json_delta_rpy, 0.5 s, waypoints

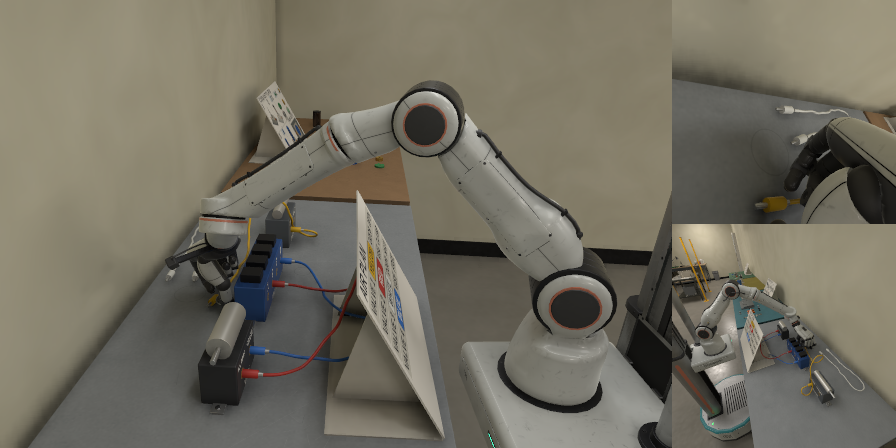R 683 -315 869, -17 -11 -98, 54 -84 0, 20, tips 24 37 155, 24 96 157, 9 62 105, -14 57 94, -30 55 85. Base. Camera 479 699 1509, -5 -91 -41, -100 4 3

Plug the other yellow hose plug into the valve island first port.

{"arm": {"position": {"x": 0.8, "y": -1.4, "z": -12.6}, "rotation": {"roll": -0.1, "pitch": -0.3, "yaw": -0.3}, "thumb": {"thumb_x": 0.0, "thumb_y": 0.1, "thumb_z": 0.0}, "index": {"index_x": 0.0, "index_y": 0.0, "index_z": -0.1}, "middle": {"middle_x": -0.5, "middle_y": 0.6, "middle_z": -0.1}, "ring": {"ring_x": -0.1, "ring_y": 0.2, "ring_z": 0.1}, "little": {"little_x": -0.2, "little_y": 0.1, "little_z": -0.7}}, "base": {"forward": 0.0, "left": 0.1, "turn_left": 0.0}}
